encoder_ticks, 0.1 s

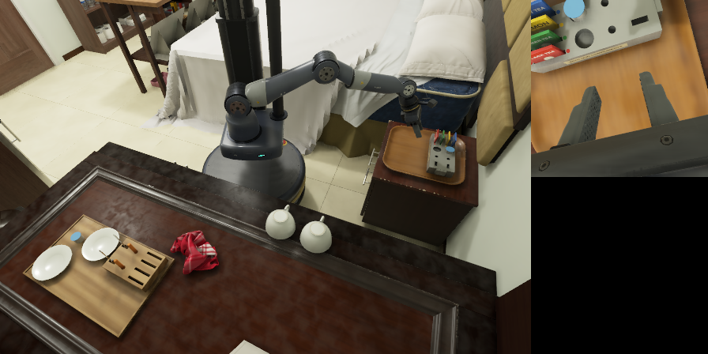R joints -93 75 27 -15 50 30, 62 772 162, 18 47 -86, 94 -34 1, 42. Torso joints 165. Base. Camera 1048 239 996, -65 -11 -75, -8 99 -8
988,2907,2360,1872,2614,2391,42,165,0,0,2048

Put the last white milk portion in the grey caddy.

991,2887,2397,1863,2601,2407,42,165,0,0,2048
